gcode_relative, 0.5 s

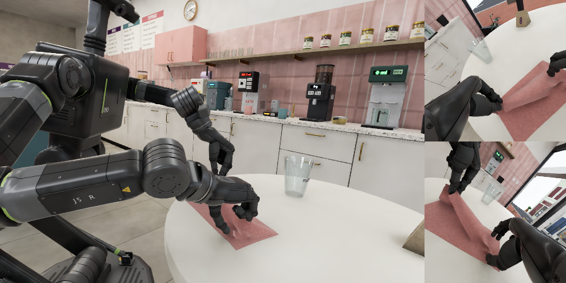R 504 -357 32, 30 22 -93, 80 47 37, 39, tips 15 20 125, 24 74 125, 6 74 125, -10 40 66, -21 40 59. L 471 -187 71, -4 -12 -99, -95 -29 7, 0, tips 15 -40 126, 24 -50 126, 7 -51 126, -11 -43 56, -22 -42 51. Camera 425 -795 279, 4 98 -18, 100 -3 7

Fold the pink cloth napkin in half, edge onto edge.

T1 G91 G1 X5.0 Y2.0 Z-13.5 A-6.8 B11.8 C-0.8 S39.0
